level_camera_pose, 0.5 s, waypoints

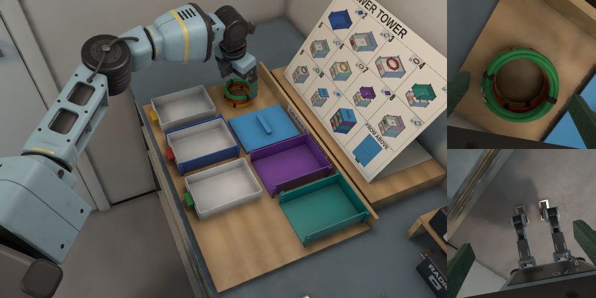R -99 456 25, 0 100 0, -25 0 -97, 110. L 43 734 827, 13 98 12, 68 0 -73, 110. Camera 1644, 0 78 63, 100 0 0
R475614256500600500475500403110 L511684457513598512568500427110

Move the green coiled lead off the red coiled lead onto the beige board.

L511687457
